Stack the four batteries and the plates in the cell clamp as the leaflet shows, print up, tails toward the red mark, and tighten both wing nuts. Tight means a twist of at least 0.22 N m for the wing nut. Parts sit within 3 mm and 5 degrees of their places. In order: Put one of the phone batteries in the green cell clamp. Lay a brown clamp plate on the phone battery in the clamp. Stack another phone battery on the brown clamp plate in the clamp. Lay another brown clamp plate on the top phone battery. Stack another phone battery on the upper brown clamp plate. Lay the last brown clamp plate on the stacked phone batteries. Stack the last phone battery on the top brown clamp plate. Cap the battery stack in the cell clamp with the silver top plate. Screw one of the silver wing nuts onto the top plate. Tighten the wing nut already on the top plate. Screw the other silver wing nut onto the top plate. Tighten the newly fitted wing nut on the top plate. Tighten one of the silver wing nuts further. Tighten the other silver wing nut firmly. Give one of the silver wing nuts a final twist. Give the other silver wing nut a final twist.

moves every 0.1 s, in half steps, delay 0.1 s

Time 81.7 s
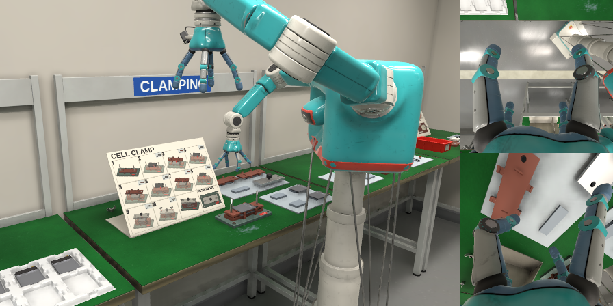C514 R503625673500600499550499413070t500458623i594500611m500542623r406500611e555523690 L485518477500600500508500600126t500573623i573500623m500427623r427500623e529497430

R462538558
R472542543
R481536528
R491518513
hold
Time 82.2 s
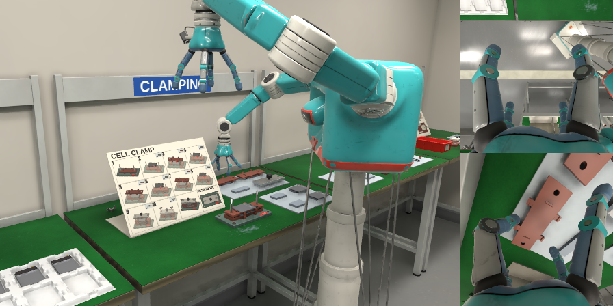C514 R494635687500600499551499414070t500458623i594500611m500542623r406500611e550535685 L485518477500600500508500600126t500573623i573500623m500427623r427500623e529497430

hold
hold
hold
R502506500e495502494
R504518500
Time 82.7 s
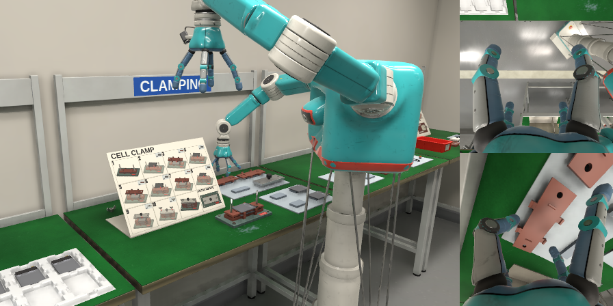C514 R494636688500600499551499414070t500458623i594500611m500542623r406500611e550536685 L485518477500600500508500600126t500573623i573500623m500427623r427500623e529497430

R504530500502498500500
R504538498
R502532500
R502520500
R502508500
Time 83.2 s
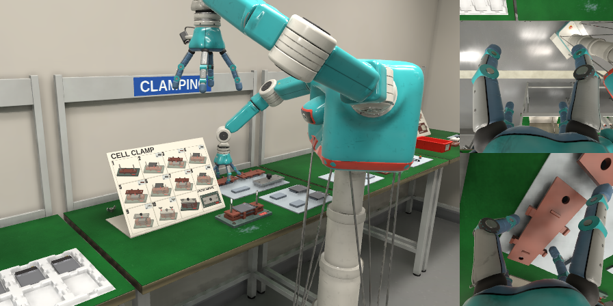C514 R494645688500600500552500414070t500458623i594500611m500542623r406500611e548542682 L485518477500600500508500600126t500573623i573500623m500427623r427500623e529497430

hold
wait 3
R504496500500502502500t500505500m500495500r498500498
hold
R504496500500502500500t500505500m500495500
Rt500504500m500495500
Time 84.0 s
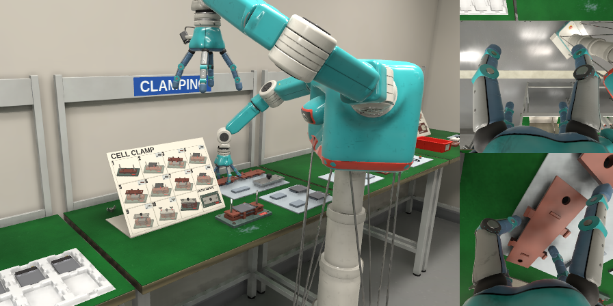C514 R495646688499600500551501414064t500462623i594500611m500539623r407500611e548543682 L485518477500600500508500600126t500573623i573500623m500427623r427500623e529497430

Rt500504500m500495500r497500497
Rt500504500m500495500
Rt500504500m500495500
Rt500504500m500495500
Rt500504500m500495500
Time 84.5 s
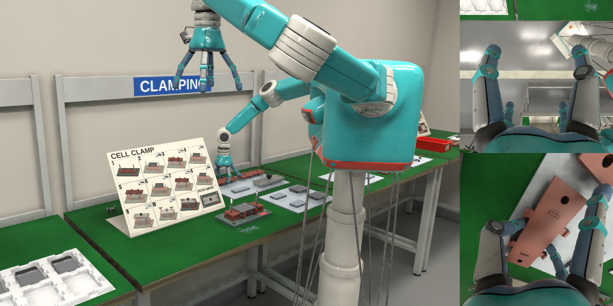C514 R495646688500600500551500414051t500468623i594500611m500532623r407500611e548543682 L485518477500600500508500600126t500573623i573500623m500427623r427500623e529497430

Rt500501500i502500498m500497499
Rt500503499i500500499m500493498r499500499
Ri499500501r501500500
Rt500505499i498500501m500493498r501500501
Ri499500501r501500501
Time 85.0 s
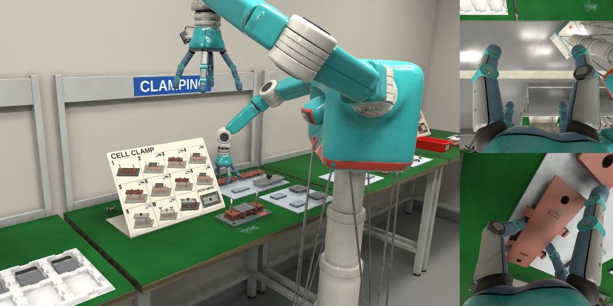C514 R495646688500600500551500414048t500469623i592500613m500530623r410500613e548543682 L485518477500600500508500600126t500573623i573500623m500427623r427500623e529497430

hold
Ri497500502
Ri499500501
R502492500
R502488500i499500501
R500482502i499500500
R500478500
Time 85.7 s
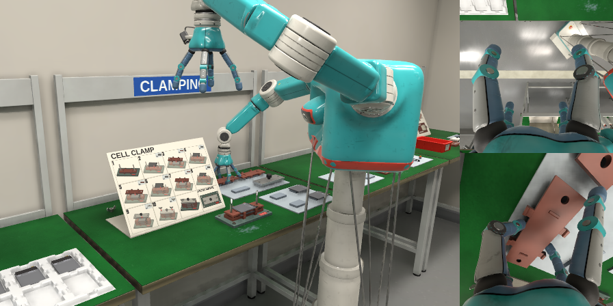C514 R495645688500600500551500414048t500469623i590500614m500530623r410500614e548542682 L485518477500600500508500600126t500573623i573500623m500427623r427500623e529497430

R502476500
R504476500
R502484500
hold
hold
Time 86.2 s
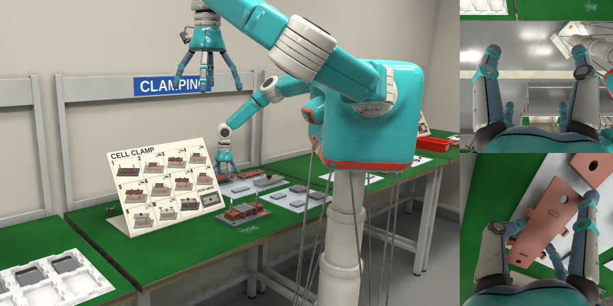C514 R495641688500600500551500414048t500469623i585500617m500530623r410500614e549539684 L485518477500600500508500600126t500573623i573500623m500427623r427500623e529497430

hold
hold
R511480489
R519462474e508456515
R527450455
R538446440
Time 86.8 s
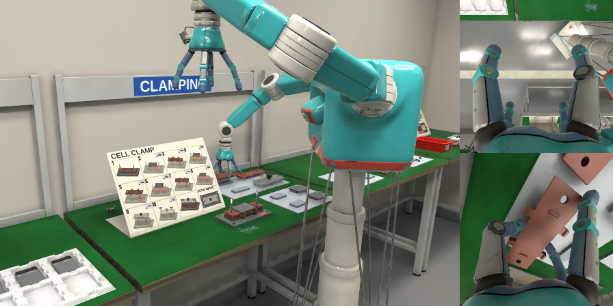C514 R497637685500600500551500414048t500469623i585500617m500530623r410500614e550534686 L485518477500600500508500600126t500573623i573500623m500427623r427500623e529496430

R545452429502502498500
R546460425502504498500
R550470420502504498500
R554474420502504498500
R552478418502506498500e489486495
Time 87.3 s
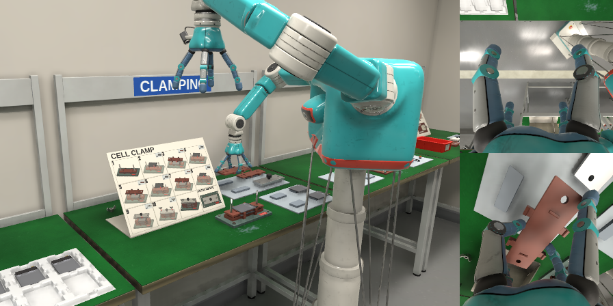C514 R508626666500600502549501413048t500469623i585500617m500530623r410500614e554522690 L485518477500600500508500600126t500573623i573500623m500427623r427500623e529496430

R548482418502506498500
R539488417502504498500
R531494416502502498500
R522496409
R510494404
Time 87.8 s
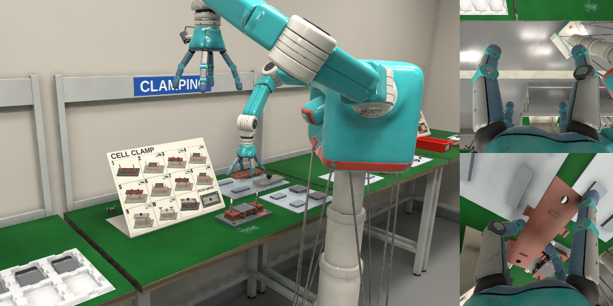C514 R520623643502600504546503411048t500469623i585500617m500530623r410500614e549522686 L485518477500600500508500600126t500573623i573500623m500427623r427500623e529497430

R500494401
R496496402
R496498402
R494498404
R488500407
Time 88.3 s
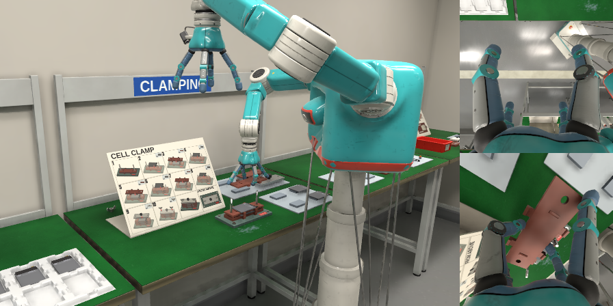C514 R520623616502600504546503411048t500469623i585500617m500530623r410500614e535530672 L485518477500600500508500600126t500573623i573500623m500427623r427500623e529497430

R483502413e458520428
R485508435
R490514461
R496510484
R500500496
